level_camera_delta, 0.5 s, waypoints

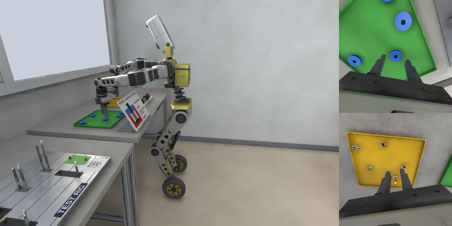R -442 363 1445, 1 100 0, 17 -1 -99, 26. L -425 400 1080, 0 100 0, 60 0 -80, 52. Base. Camera 449, 0 34 94, 100 0 0

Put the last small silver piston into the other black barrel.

R447515503500499501500 L500500500
